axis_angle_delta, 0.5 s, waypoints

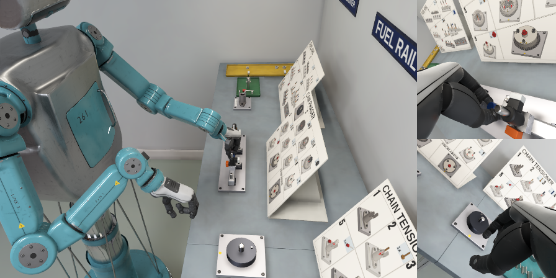R 400 -171 1022, 0 0 -100, 100 0 0, 22, tips 15 21 124, 15 73 125, 6 43 74. L 515 208 939, 0 -1 -100, -57 -82 1, 4, tips 15 -33 125, 15 -60 127, 7 -43 74. Base. Camera 579 -750 1704, -13 80 -58, 99 12 -6

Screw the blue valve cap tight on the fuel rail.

right position: 0.0 0.0 0.0; gripper: 2.2; thumb: 0.0 0.0 0.0; index: 0.0 0.0 0.0; middle: 0.0 0.0 0.0
left position: 0.1 0.0 -0.1; rotation: 0.00 0.00 -1.00 40.9; gripper: 0.1; thumb: 0.2 -1.7 -0.6; index: 0.3 1.8 -0.7; middle: 0.0 0.0 -0.5
